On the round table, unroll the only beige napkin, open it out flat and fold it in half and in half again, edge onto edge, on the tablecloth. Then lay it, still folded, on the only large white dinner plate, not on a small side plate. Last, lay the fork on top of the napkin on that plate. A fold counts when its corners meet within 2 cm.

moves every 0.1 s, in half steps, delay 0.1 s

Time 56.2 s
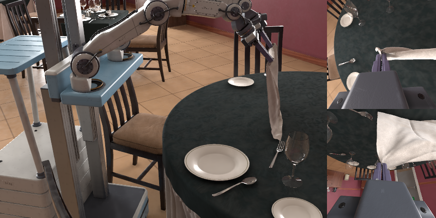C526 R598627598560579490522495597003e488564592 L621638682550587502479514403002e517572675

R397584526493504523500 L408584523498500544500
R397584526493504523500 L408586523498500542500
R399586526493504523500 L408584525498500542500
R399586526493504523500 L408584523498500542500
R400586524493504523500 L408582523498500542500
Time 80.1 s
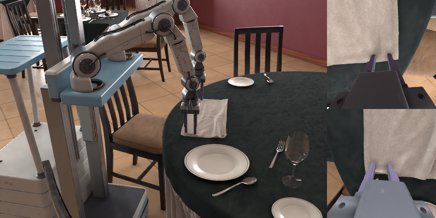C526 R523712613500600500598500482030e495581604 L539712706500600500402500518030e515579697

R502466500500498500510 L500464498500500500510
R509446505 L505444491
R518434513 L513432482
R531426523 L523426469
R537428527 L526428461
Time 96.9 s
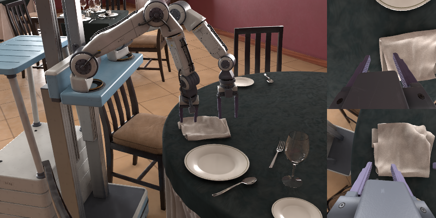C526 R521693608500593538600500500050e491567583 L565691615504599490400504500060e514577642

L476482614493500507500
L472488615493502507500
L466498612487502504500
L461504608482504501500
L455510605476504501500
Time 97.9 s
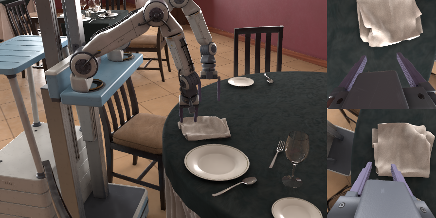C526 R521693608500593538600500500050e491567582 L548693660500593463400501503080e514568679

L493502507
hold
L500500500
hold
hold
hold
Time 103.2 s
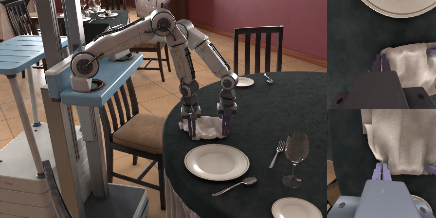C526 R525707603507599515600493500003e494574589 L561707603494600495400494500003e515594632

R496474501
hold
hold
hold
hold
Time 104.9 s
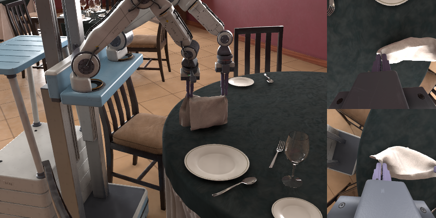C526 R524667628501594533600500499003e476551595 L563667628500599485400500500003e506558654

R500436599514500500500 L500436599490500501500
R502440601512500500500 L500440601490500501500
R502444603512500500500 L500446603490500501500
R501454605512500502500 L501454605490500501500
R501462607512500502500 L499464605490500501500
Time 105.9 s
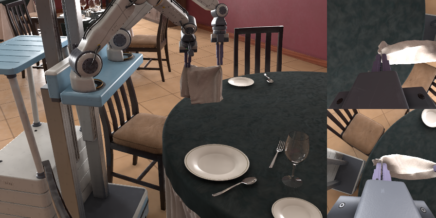C526 R524649671500589546600500499003e471553611 L563649672499596471400500500003e500552680

R500498530502500500500 L500498530
hold
R500500500
hold
hold
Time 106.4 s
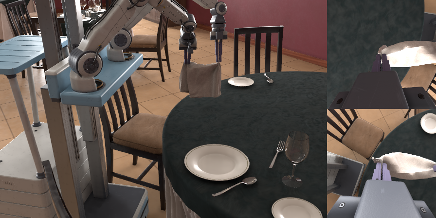C526 R524648677500588547600500499003e471554613 L563649677499596471400499500003e501552682

hold
hold
hold
hold
hold
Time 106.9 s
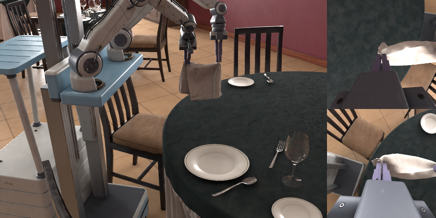C526 R524648677500588547600500499003e471554613 L563649677499596471400499500003e501552682

L500500500
hold
hold
hold
hold
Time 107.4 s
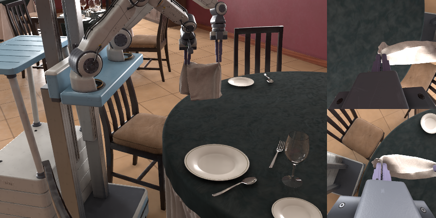C526 R524648677500588547600500499003e471554613 L563649677499596471400499500003e501552682

hold
hold
hold
hold
hold
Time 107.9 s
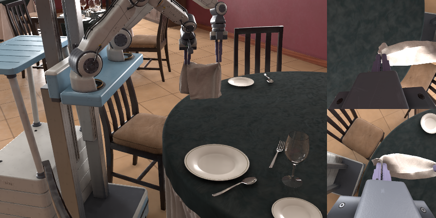C526 R524648677500588547600500499003e471554613 L563649677499596471400499500003e501552682

hold
hold
hold
hold
hold
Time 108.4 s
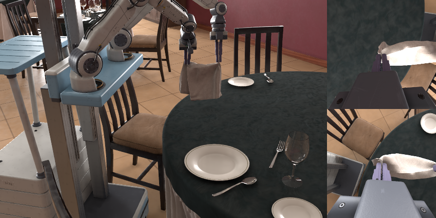C526 R524648677500588547600500499003e471554613 L563649677499596471400499500003e501552682

hold
hold
hold
hold
hold
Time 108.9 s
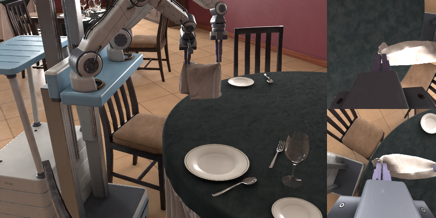C526 R524648677500588547600500499003e471554613 L563649677499596471400499500003e501552682

hold
hold
hold
hold
hold
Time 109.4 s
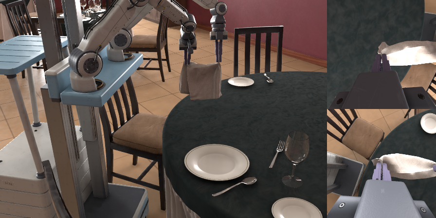C526 R524648677500588547600500499003e471554613 L563649677499596471400499500003e501552682

hold
hold
hold
hold
hold
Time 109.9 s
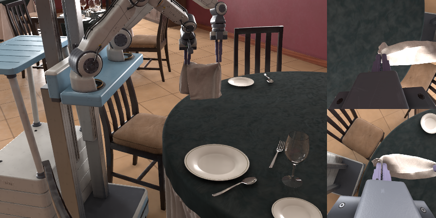C526 R524648677500588547600500499003e471554613 L563649677499596471400499500003e501552682

hold
hold
hold
R499508496490500501500 L499506494506500499500
R497514490480500499500 L500514488514500498500
R496520485472500500500 L500520484520500499500
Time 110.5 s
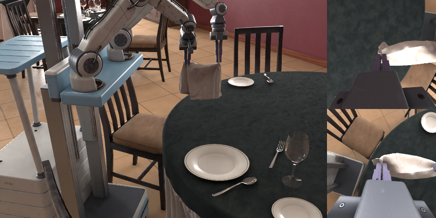C526 R524650676500590543600500499003e471554614 L563650677500596474400500500003e500552681

R498520484472500500500 L502520482522500499500
R498520484470500500500 L501520482522500499500
R498520484470500500500 L501518482522500499500
R496522483470500500500 L501518482522500499500
R496520485474500498500 L502518484520500499500
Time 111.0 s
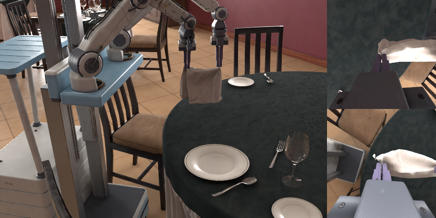C526 R523654673500598522600500500003e472558619 L563654673500600490400500500003e501551674

R497514490482500499500 L502514488514500500500
hold
hold
hold
hold
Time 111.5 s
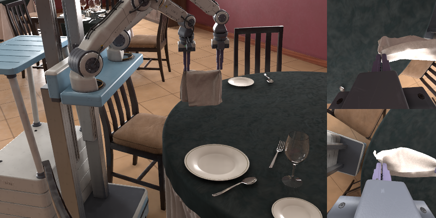C526 R523656671500599514600500500003e472560621 L563656671500600496400500500003e502552672

hold
hold
L498498502
hold
hold
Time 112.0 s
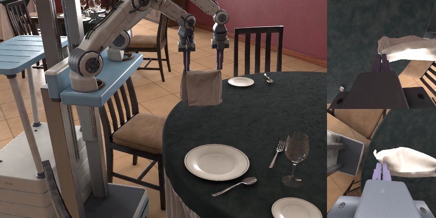C526 R523656671500599514600500500003e472560621 L563656671500600496400500500003e502552672

hold
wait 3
R499518492 L501518492
R499536482 L501534480
R499544464 L501544462
R499536447 L502536446
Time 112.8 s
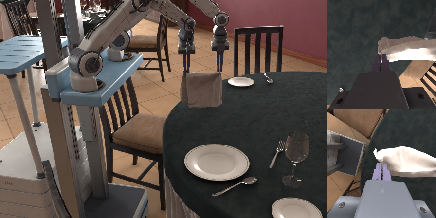C526 R523661669500599514600500500003e473561621 L563660669500600496400500500003e504554670

R499524433 L502526432
R499520423 L499520423
R500520415 L500520417
R498522411 L498522413
R498526411 L498528411
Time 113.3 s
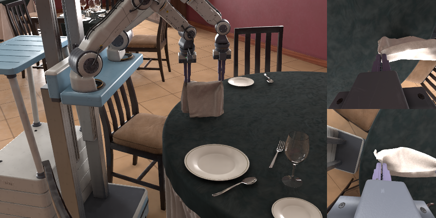C526 R523666650500599514600500500003e474557613 L563666650500600497400500500003e506557662

R498530411 L499532409
R500538411 L500538411
R500544411 L500544411
R500550415 L500548415
R498554417 L500554417
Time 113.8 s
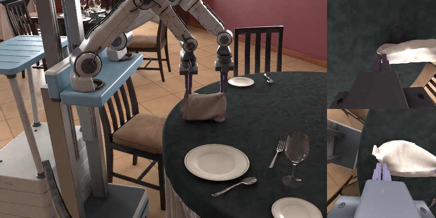C526 R523675631500599514600500500003e478556605 L563675631500600497400500500003e509564651

R499560421 L499560421
R498564425500498500500 L500564425
R500566429 L500566429
R500568431 L500568431
R499568433 L499570433
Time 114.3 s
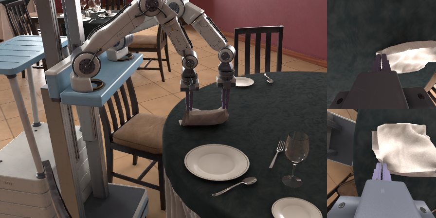C526 R523688617500599515600500500003e486562598 L563688617500600497400500500003e513576641

R499570435 L499570435
R499566437 L501566437
R499564437 L499562437
R500554439 L500554439
R500548439 L498548441
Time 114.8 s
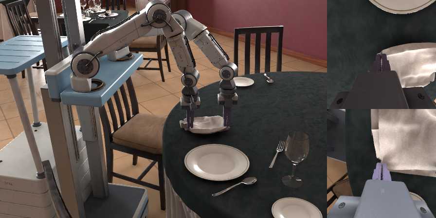C526 R523703602500599515600500500003e493572590 L563703602500600497400500500003e514591632

R500540439 L500540439
R498534441 L500534441
R500522460 L500522458
R499510480
hold
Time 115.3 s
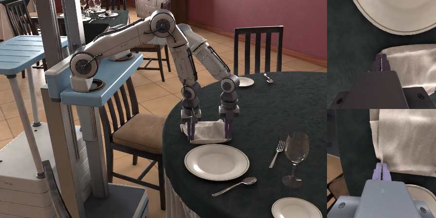C526 R523709593500599515600500500003e497577583 L563709593500600497400500500003e513601626

hold
hold
R500500500500500500527 L500500500500500500527
hold
L500500500
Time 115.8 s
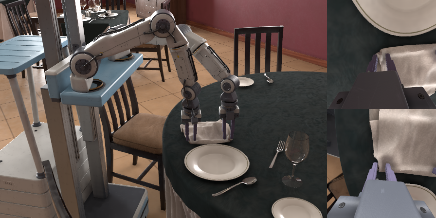C526 R523709593500599514600500500030e497577583 L563709593500600497400500500030e513601626

hold
R500498500
L500498500
R500488502 L500490500
R499466504 L499466504
R499446510500500500508 L499446508500496500508
R500446514 L500446516500486500500
R499462518 L499462520502476502500
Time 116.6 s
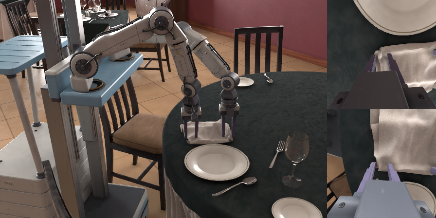C526 R523703594500599514600500500038e494571583 L563703594500600497400500499030e513595627

R498478518 L501478522504466503500
R497486520 L501486522503460505500
R499490522 L499490524503456505500
R499494522 L498492528503456505500
R497494522 L500494528503456505500
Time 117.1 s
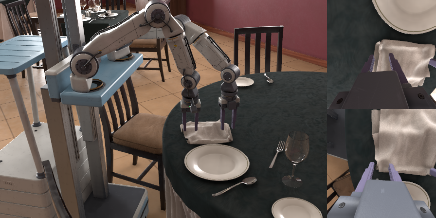C526 R522698598500599514600500500038e492568586 L563698599498600499405498469038e513591630

R495494523 L500494530503456505500
R494494525 L500496532503456505500
R494494527 L499494534504456503500
R494494527502502500500 L499496536506456503500
R494496529 L499496538505456505500
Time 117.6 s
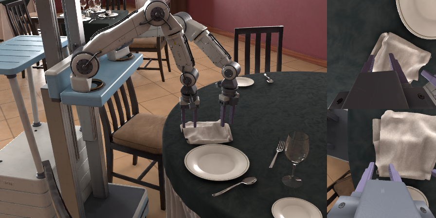C526 R521697603500599514600500500038e491567590 L563697605496600500418497442038e514589633

R494496529 L498496540503456505500
R492496531 L498496544503456505500
R491496533 L498496546503456505500
R491498533 L498498546503456505500
R491498535 L499498548503456505500
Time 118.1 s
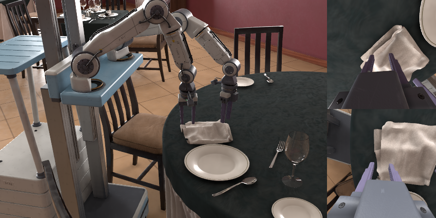C526 R520696611500599515600500500038e489567595 L563696615492600501445496417038e516586638

R489498537 L497498550504456503500
R489498539 L498498554504456503500
R489498539 L498500556503456505500
R488498541 L498500558503456505500
R488500541 L498498560503456505500
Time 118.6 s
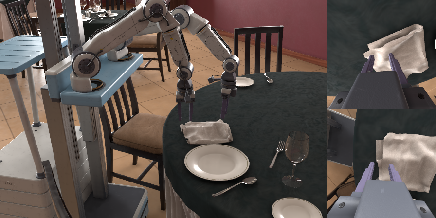C526 R517696618500599515600500500038e488566600 L562696626489599500472497404038e518584645

R488500543 L497498562503456505500
R489500539 L498500558503462505500
R492500527 L499500538504474503500
hold
hold
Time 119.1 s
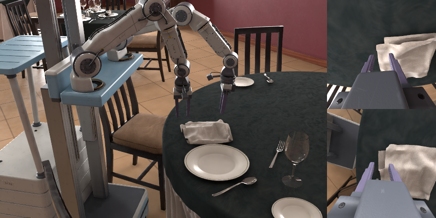C526 R515696626500599515600500500038e486566605 L562696637486599499499499400038e519582651

hold
R499502504500516502508
R499504506499532504500
R499506508499544506500
R499506510499546506500
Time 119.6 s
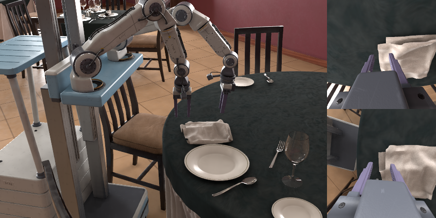C526 R515696627500599515599501488046e486567606 L562696637487599500500500400038e519582651

R499506510499546506500
R499506510499546506500
R501506508499546506500
R501506508497548506500
R499506510497548506500
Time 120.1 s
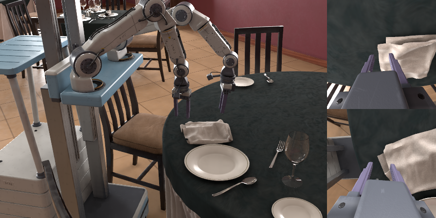C526 R515698629501599514587506452046e486568608 L562696637487599500500500400038e519582651

R499506510499546506500
R499506510499546506500
R501506508499546506500
R499506510497548506500
R499506510499548506500
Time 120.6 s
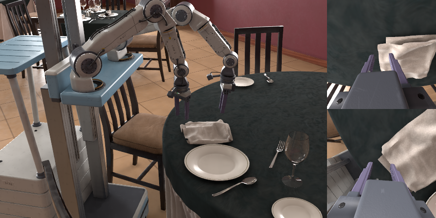C526 R515699631501599512568508427046e486569610 L562696637487599500500500400038e519582651

R499506510499546506500
R499506510499546506500
R499506508497546506500
R499506508497546506500
R501506508499548506500
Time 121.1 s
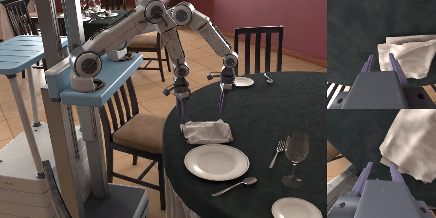C526 R515701633501599510538509408046e486571612 L562696637487599500500500400038e519582651

R501508510499548506500
R499506510499548506500
R499506510499544506500
R499504506499530504500
hold
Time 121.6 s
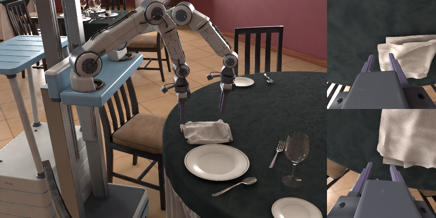C526 R514702635500600509504509401046e486573614 L562696637487599500500500400038e519582651

hold
hold
R502518498
R503536496498500500500
R503544496
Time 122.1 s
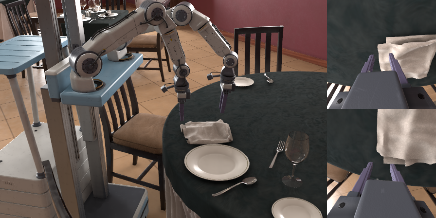C526 R515704635499600509500509400046e487575614 L562696637487599500500500400038e519582651

R502538498
R500528498
R500522500
R501514504
R501506508
